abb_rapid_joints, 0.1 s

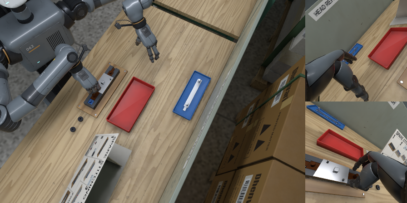R joints 84 42 -58 122 -118 103 -91, 406 35 94, 0 0 -100, 100 0 0, 16, tips 17 22 124, 25 66 125, 6 44 75, -13 41 67. L joints 4 79 27 117 -102 89 -157, 460 330 159, 0 0 -100, -100 0 0, 96, tips 17 13 122, 29 -106 123, 6 -107 125, -13 -40 67. Torso joints 479. Base. Camera 932 -127 1140, -25 28 -93, 69 72 3
T_ROB_R: MoveAbsJ [84.1,42.5,-58.0,121.7,-118.4,102.9,-90.9], vmax, fine, tool0;
T_ROB_R: g_MoveTo 16.3;
T_ROB_R: Set_thumb [17.0,22.0,123.6];
T_ROB_R: Set_index [25.2,66.2,124.9];
T_ROB_R: Set_middle [5.6,43.6,74.8];
T_ROB_R: Set_ring [-13.1,40.5,66.5];
T_ROB_L: MoveAbsJ [4.1,79.2,27.1,117.4,-101.7,88.9,-157.0], vmax, fine, tool0;
T_ROB_L: g_MoveTo 96.0;
T_ROB_L: Set_thumb [16.8,13.0,121.8];
T_ROB_L: Set_index [29.1,-106.0,123.5];
T_ROB_L: Set_middle [5.6,-106.9,124.6];
T_ROB_L: Set_ring [-13.1,-40.1,66.9];
Set_torso [479.2];
Set_base [0.0,0.0,0.0];

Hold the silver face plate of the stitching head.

T_ROB_R: MoveAbsJ [92.4,36.0,-64.3,116.8,-115.1,102.9,-81.9], vmax, fine, tool0;
T_ROB_R: g_MoveTo 11.9;
T_ROB_R: Set_thumb [17.0,26.1,122.8];
T_ROB_R: Set_index [25.3,67.2,124.9];
T_ROB_R: Set_middle [5.6,44.6,74.8];
T_ROB_R: Set_ring [-13.1,39.5,66.5];
T_ROB_L: MoveAbsJ [4.2,79.2,27.0,117.4,-101.7,88.8,-156.9], vmax, fine, tool0;
T_ROB_L: Set_thumb [16.8,12.6,122.0];
T_ROB_L: Set_ring [-13.0,-40.1,66.7];
